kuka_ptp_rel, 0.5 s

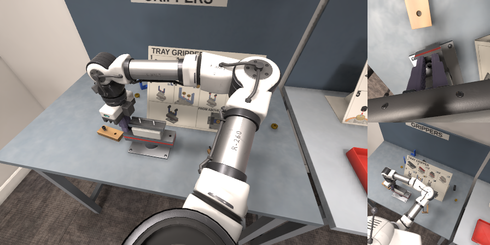R joints 36 106 -87 113 -74 87 10, 650 169 83, -1 -1 -100, 92 -39 -1, 12. Torso joints 587. Base. Camera 249 -6 527, 68 -5 -74, -7 -100 0

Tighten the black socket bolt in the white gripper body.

PTP_REL {A1 0.26, A2 1.91, A3 -1.25, A4 -0.03, A5 1.31, A6 -1.80, A7 18.26}
GRIP(0.0)
